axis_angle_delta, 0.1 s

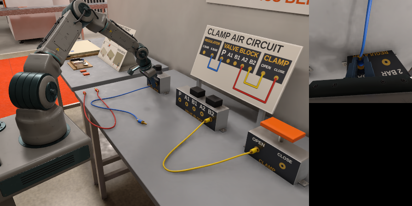R 702 210 52, 39 4 -92, 13 99 10, 15. Base. Camera -100 -787 599, 56 69 -46, 77 -64 -1

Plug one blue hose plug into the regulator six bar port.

position: 1.5 -0.5 0.1; rotation: -0.08 -0.98 -0.17 1.1; gripper: 0.0
